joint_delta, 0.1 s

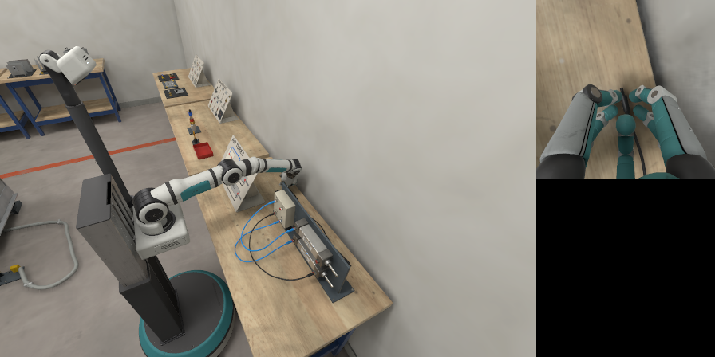R joints -7 79 34 28 61 61, 824 193 28, 10 42 -90, 40 -85 -35, 27, tips 0 -23 146, 21 -7 147, 12 17 147, 12 -17 93, -20 -6 147. Torso joints 737. Base. Camera 197 -819 1090, 33 68 -65, 90 -43 1

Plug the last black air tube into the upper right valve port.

R499512488501498500501t500500500i500500499m500499499r500500500l500500500 B500500500
